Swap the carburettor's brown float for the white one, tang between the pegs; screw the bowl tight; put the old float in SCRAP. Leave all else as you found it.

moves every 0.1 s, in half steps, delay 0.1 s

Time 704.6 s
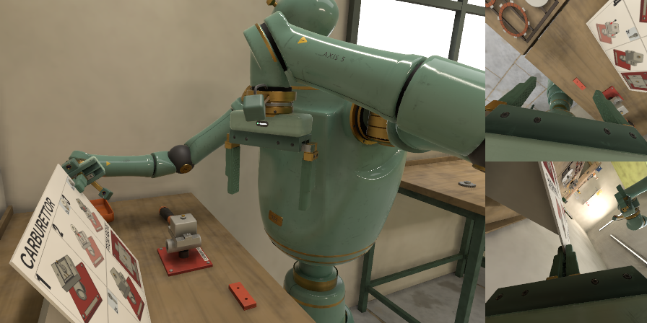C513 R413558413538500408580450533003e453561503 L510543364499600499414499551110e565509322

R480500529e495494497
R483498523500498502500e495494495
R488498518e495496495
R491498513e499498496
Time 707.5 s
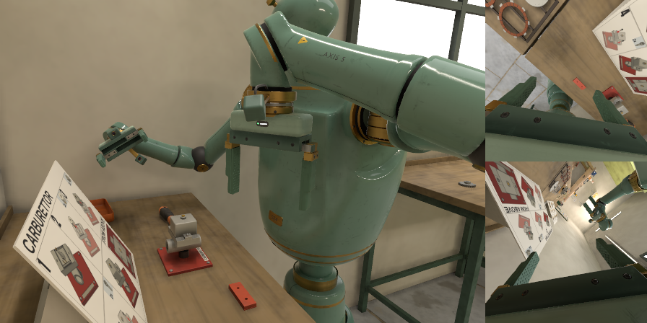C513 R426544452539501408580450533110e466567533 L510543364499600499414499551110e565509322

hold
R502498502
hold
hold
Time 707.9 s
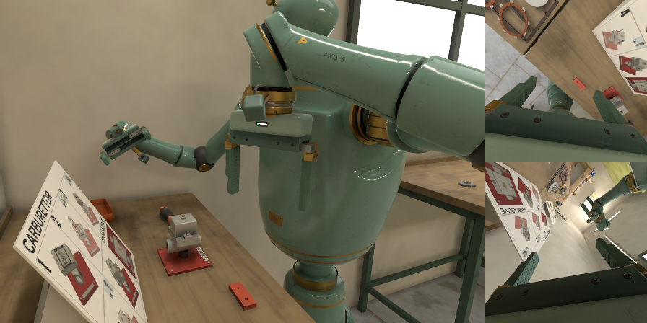C513 R428543452539501408580450534110e467567535 L510543364499600499414500551110e565509322

R500498500
hold
hold
hold
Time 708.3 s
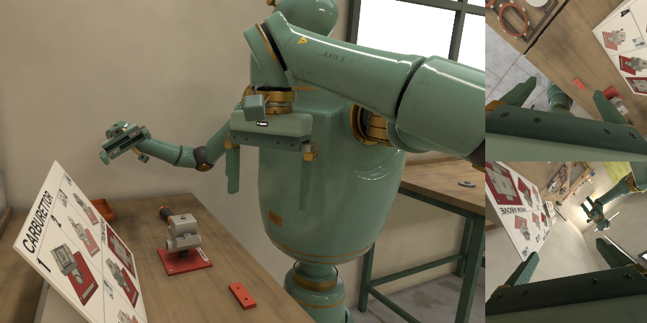C513 R428543452539501408580451534110e467567534 L510543364499600499414499551110e565509322

hold
hold
hold
hold
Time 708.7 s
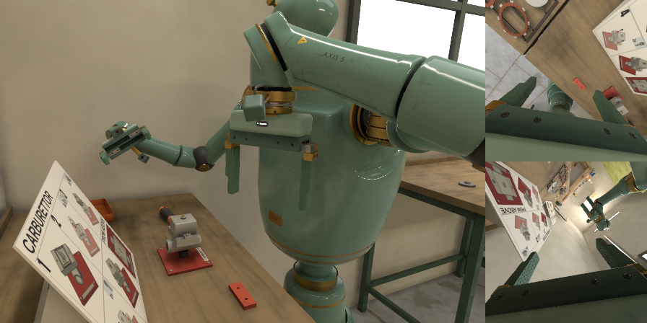C513 R428543452539501408580451534110e467567534 L510543364499600499414499551110e565509322

done
